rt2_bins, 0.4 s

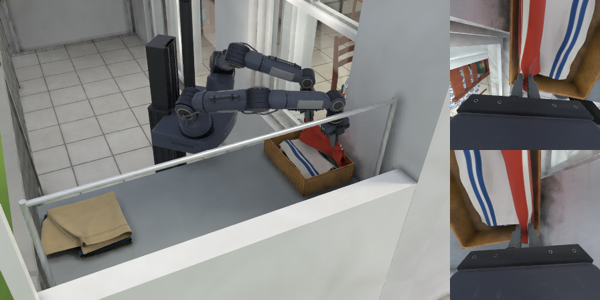R 672 -80 977, 13 13 -98, 70 70 18, 13. L 534 60 978, 13 12 -98, -69 -70 -17, 9. Base. Camera 765 -1731 2143, -27 75 -60, 94 33 0

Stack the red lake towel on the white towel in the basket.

0 122 122 114 125 131 127 238 122 122 114 127 130 127 245 128 128 128
